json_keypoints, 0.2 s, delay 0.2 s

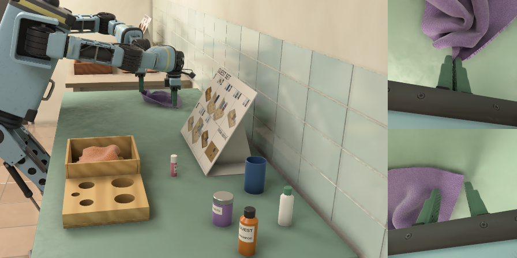R 625 -44 827, 0 0 -100, -14 -99 0, 40. L 499 99 862, -1 0 -100, -29 -96 0, 3. Base. Camera 89 -1986 1391, 29 90 -33, 95 -30 2
{"right": {"points": [625.1, -43.5, 947.3, 629.1, -13.6, 827.2, 620.7, -73.5, 827.3]}, "left": {"points": [500.1, 99.8, 981.8, 496.1, 88.4, 861.8, 502.9, 110.5, 861.7]}, "base": [0.0, 0.0, 0.000]}

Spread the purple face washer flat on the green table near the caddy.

{"right": {"points": [636.1, -50.2, 945.3, 640.1, -20.3, 825.3, 631.7, -80.2, 825.3]}, "left": {"points": [500.1, 99.8, 981.7, 496.6, 89.8, 861.7, 502.4, 108.9, 861.6]}, "base": [-0.1, -0.1, 0.000]}
